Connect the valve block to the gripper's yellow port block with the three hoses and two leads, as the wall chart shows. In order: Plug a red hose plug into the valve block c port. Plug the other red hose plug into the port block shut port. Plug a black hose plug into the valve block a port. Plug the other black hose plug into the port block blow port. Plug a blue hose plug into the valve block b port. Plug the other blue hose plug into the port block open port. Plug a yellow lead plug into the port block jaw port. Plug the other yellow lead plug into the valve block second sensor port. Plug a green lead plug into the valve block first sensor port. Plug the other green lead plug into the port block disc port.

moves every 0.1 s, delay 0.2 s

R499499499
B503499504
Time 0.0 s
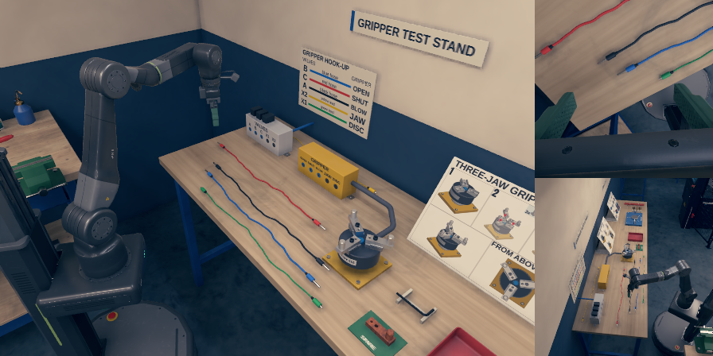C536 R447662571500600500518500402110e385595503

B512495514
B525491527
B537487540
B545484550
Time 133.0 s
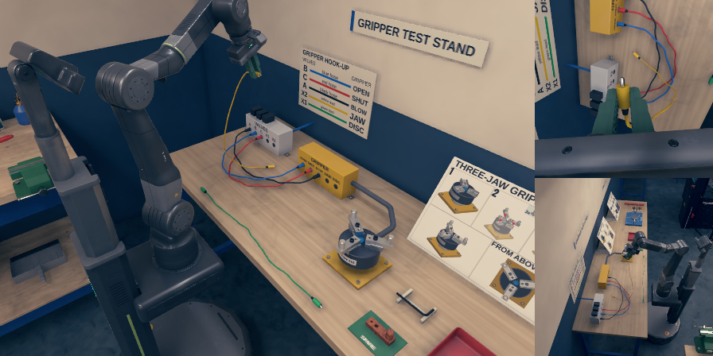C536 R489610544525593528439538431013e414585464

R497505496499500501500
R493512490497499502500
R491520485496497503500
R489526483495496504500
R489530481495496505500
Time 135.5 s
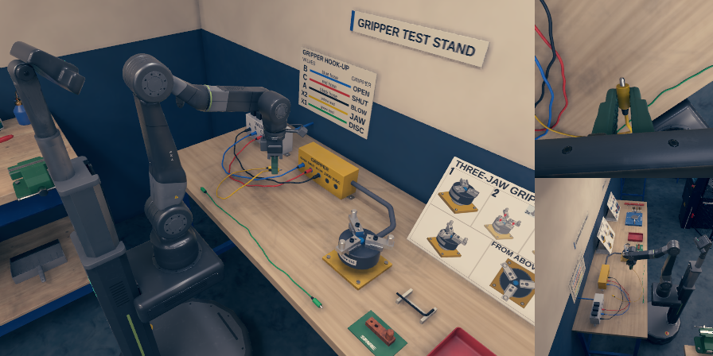C536 R504683508499600500507500400013e429585478

R527518514500486500500
R529516516500487499500
R529516517501487499500
R528516517501488500500
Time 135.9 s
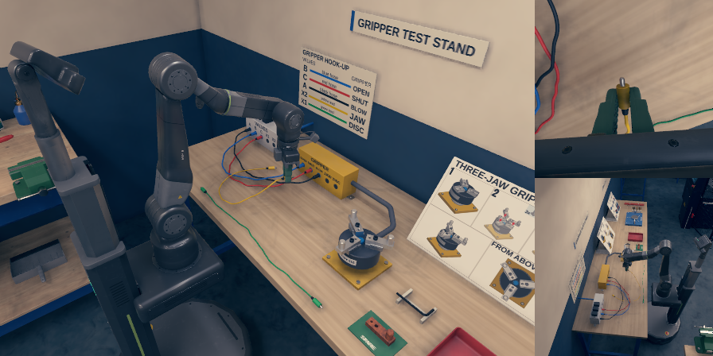C536 R516692514499600500529500404013e443588487

R528516518500489500500
R526517519500490499500
R524518519500491499500
R523518517500492499500
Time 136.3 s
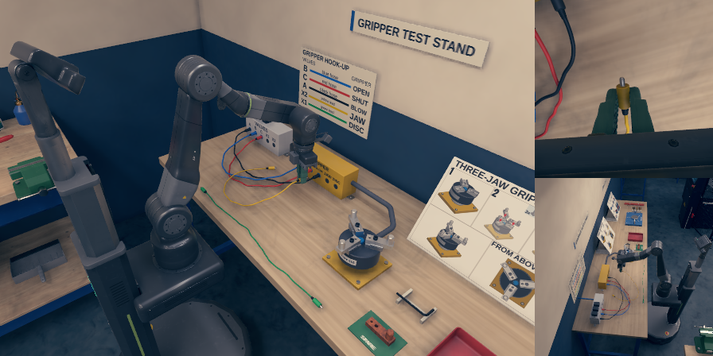C536 R529700522499600500546500411013e457594495

R522518516501493500500
R519517515501494500500
R515515512500496499500
R510512510500498499500
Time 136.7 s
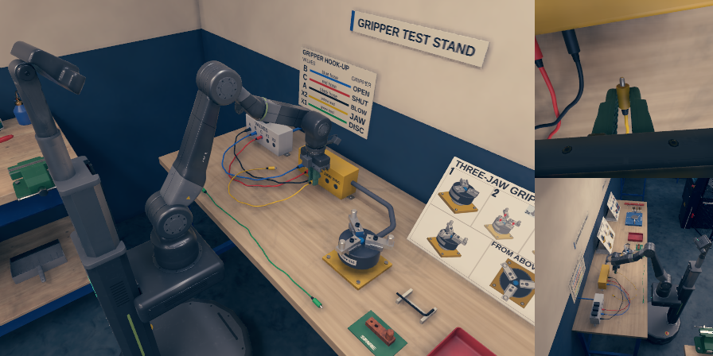C536 R541709530499600500557501418013e468601503

R506508507500498500500
R503504503
hold
hold
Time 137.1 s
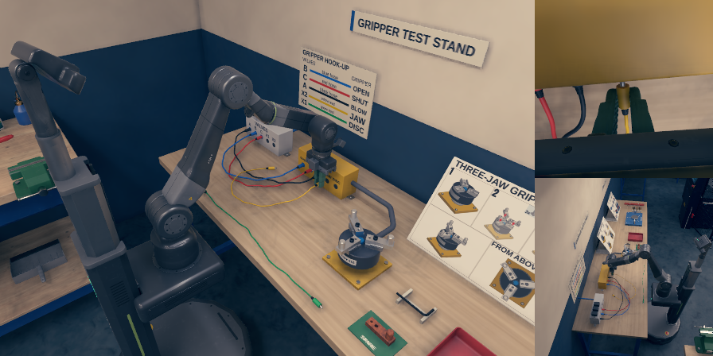C536 R544713533499600499560500420013e472605506

hold
R499499500
hold
R498498500
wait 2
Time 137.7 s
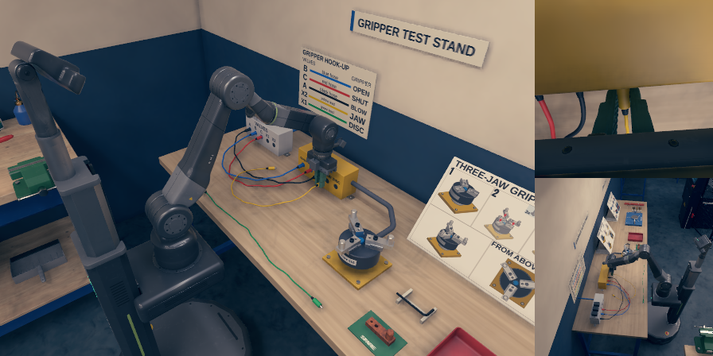C536 R544713534499600500560500420013e472605506

hold
R501501501
R503502503
R504502505
R504502504
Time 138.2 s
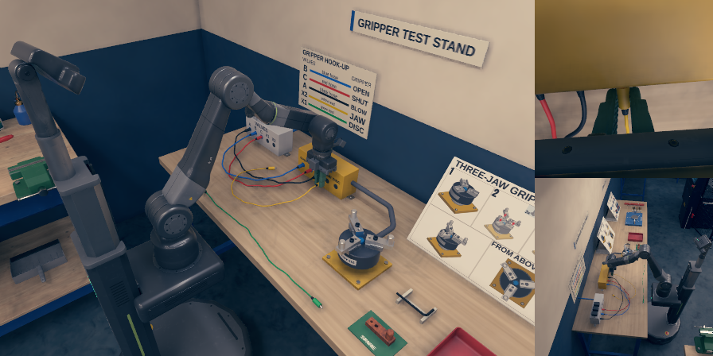C536 R545714534499600500560500420013e472605506

R502501502
hold
hold
hold
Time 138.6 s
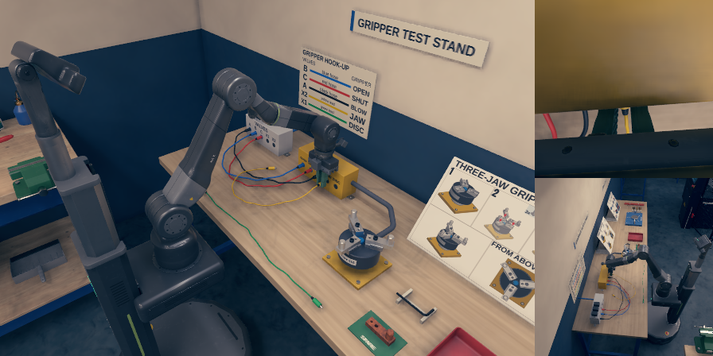C536 R546715536499600500560500420013e474606507

R500499500
R502499502
R504500503
R505501504
R505500504
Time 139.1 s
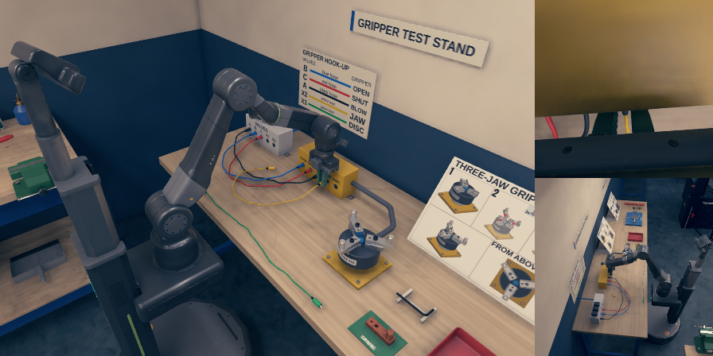C536 R547715536499600499560500420013e474607508

R506500504
R507500504
R506501504
hold
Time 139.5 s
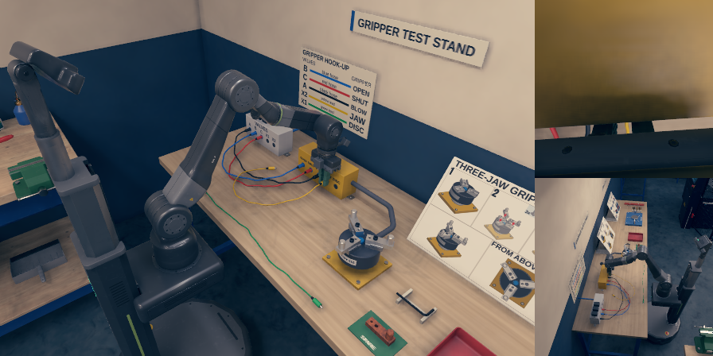C536 R549715538498600499560500420013e476609509

hold
R502501501
R501501501
R500501500
R499501499
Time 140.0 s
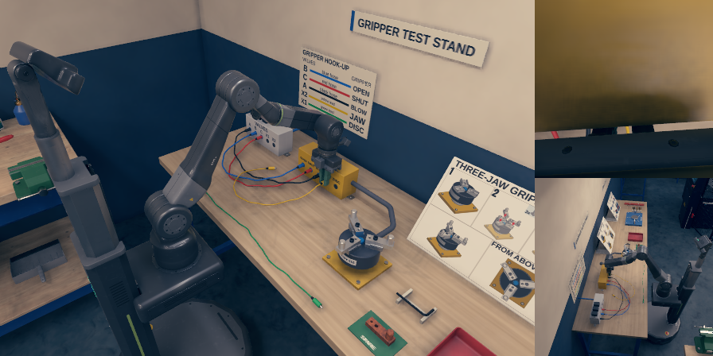C536 R549715538499600499560500420013e476608509

hold
hold
R499501499500500500514
hold
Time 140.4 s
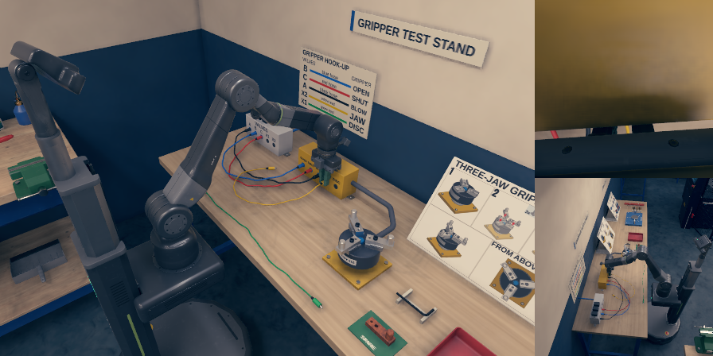C536 R549715538499600500560500420013e475608509

hold
hold
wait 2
R497495498
R495488496
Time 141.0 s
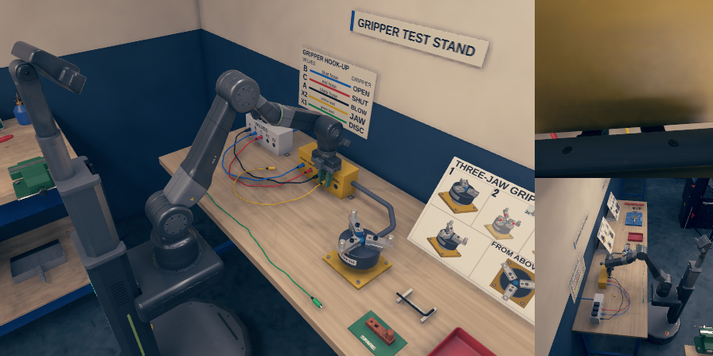C536 R549715537499600500560500420027e476608509

R493483494
R492483494
R494488496
R497495498
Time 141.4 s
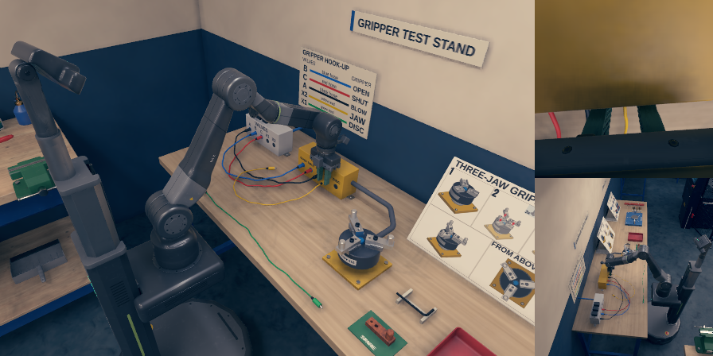C536 R547710536499600500560500420027e472605506

hold
R499499500
hold
R495497499500501500503
R488493499501502499500
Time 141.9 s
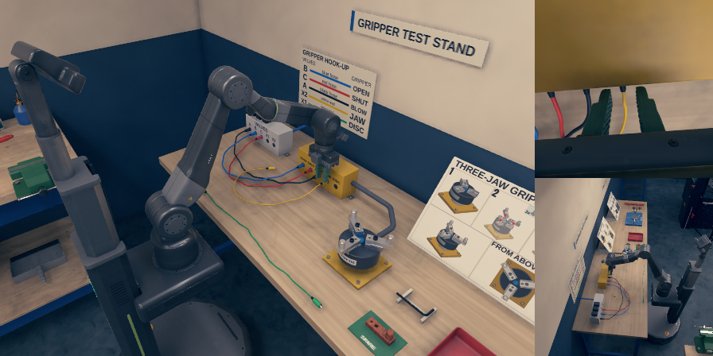C536 R546708535499600500560500420027e471604505

R480488500502503497507
R471484501503504496500
R467486507503507496500
R468492516503510496500
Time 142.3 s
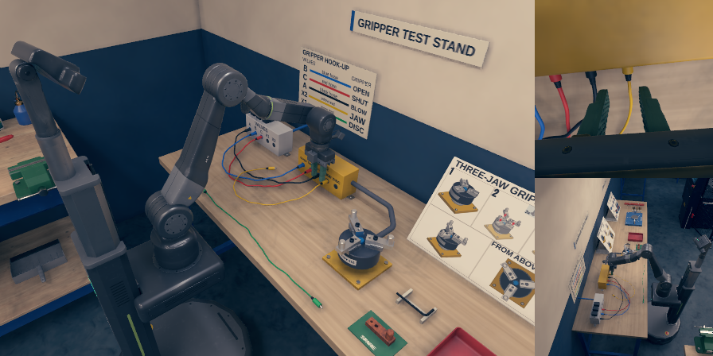C536 R538703535503600502556500417034e462598502

R472497523502511496500
R474498526502512496500
R473499528502513497500
R472500529501514497500
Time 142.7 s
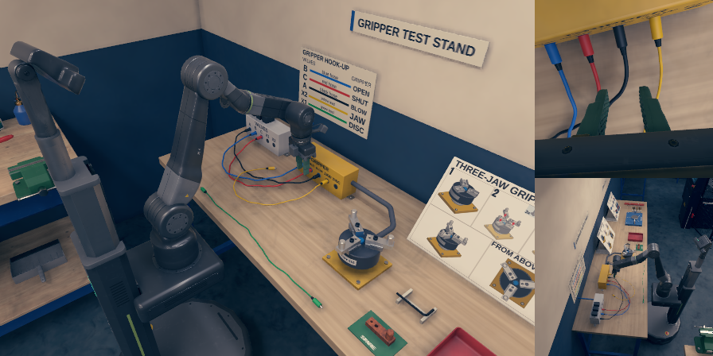C536 R526701543509599504544500410034e451594502

R473502530501514497500
R474504529501513497500
R476505528501512497500
R477504528501511498500
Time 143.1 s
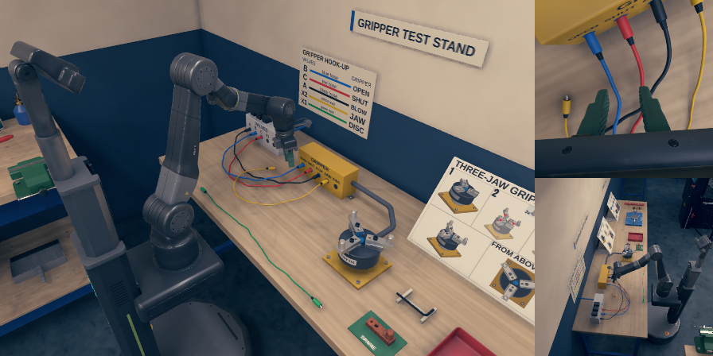C536 R514702556515599503523500403034e445593506

R479507527501509498500
R481514525501507498500
R484520520500505499500
R488521515
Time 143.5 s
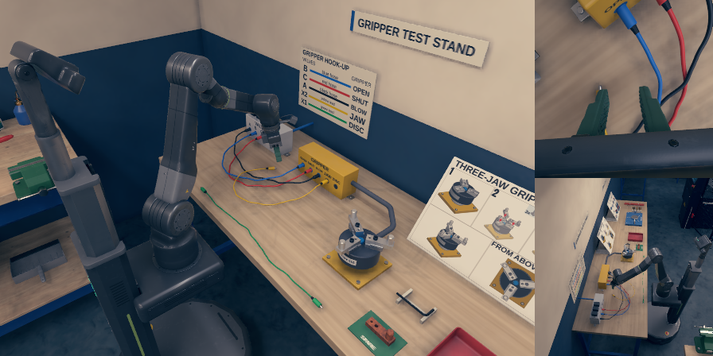C536 R505705569520598501508500400034e442596513

R491519510501501500500
R494514506501501499500
R497508503
R499503501
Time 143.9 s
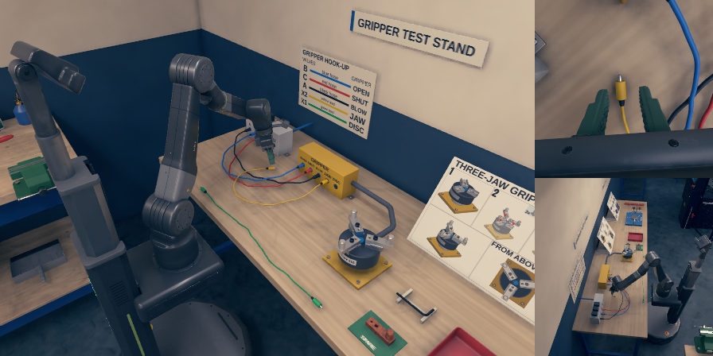C536 R500714575520598500504500400034e443599520

hold
hold
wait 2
R500499498
hold
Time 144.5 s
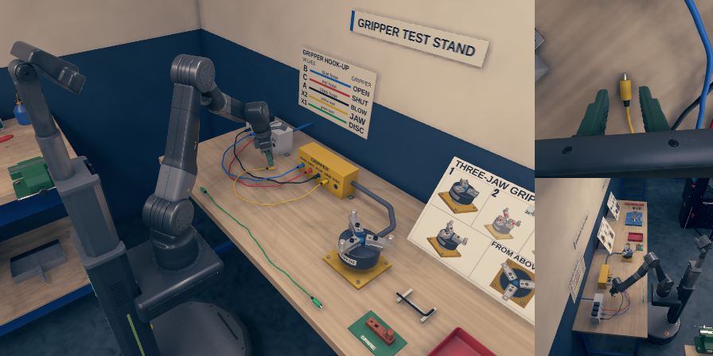C536 R499716576521598501504500400034e443599521

R500499498
hold
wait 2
R500502499500500500503
R500506498500500500496
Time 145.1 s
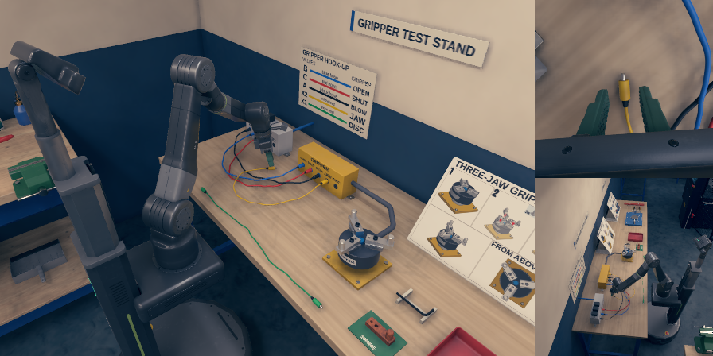C536 R500716576521598501504500400034e443599520

R499510498500501500500
R499512499500501500490
R499511500
R500509499
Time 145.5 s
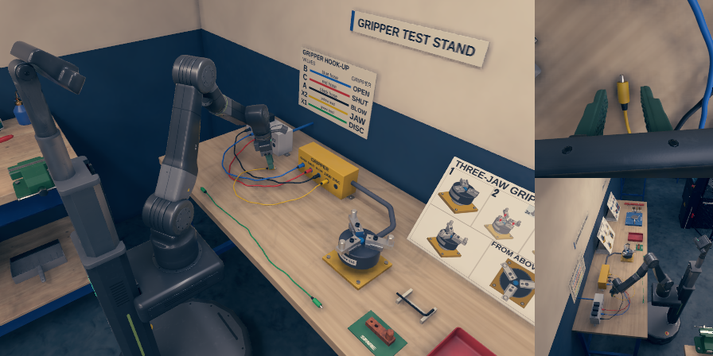C536 R500720576521598500503499400027e444601523

R500506499
R499503499
R499501499
hold
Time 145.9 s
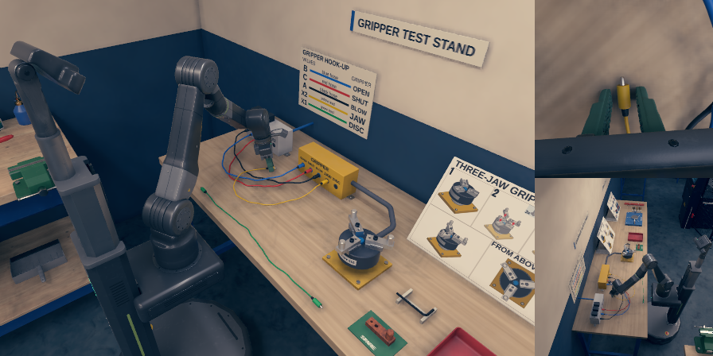C536 R499723576521598500503499400027e445602525

hold
R500499499501500500473
hold
hold
hold
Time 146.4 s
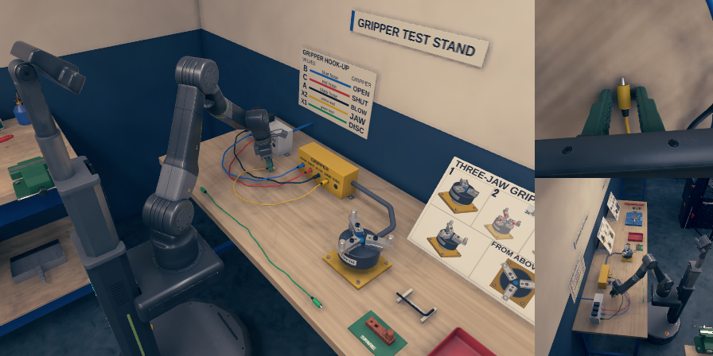C536 R500724576521598501503500400027e445602525

hold
hold
hold
hold
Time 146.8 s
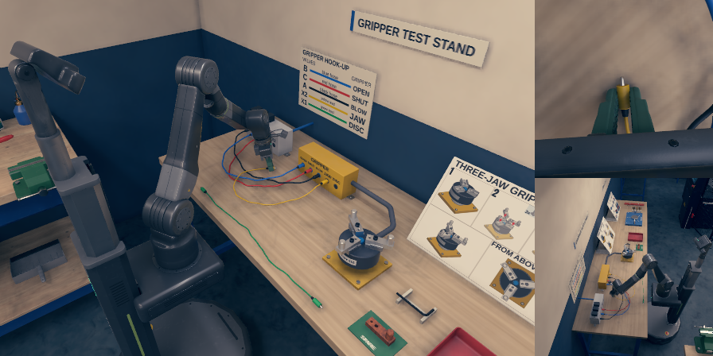C536 R500724576521598501503500400013e445602525

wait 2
R499493501500499500500
R498487504500497500500
R497483508500493500500
R496483512500490500500
R494487514500488500500
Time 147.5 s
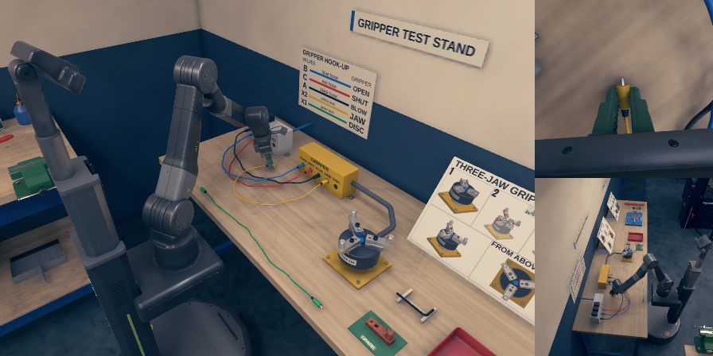C536 R499719578521598502509500400013e444601523

R493491516500487500500
R492494517500487500500
R492495517500487500500
R492495518500486500500
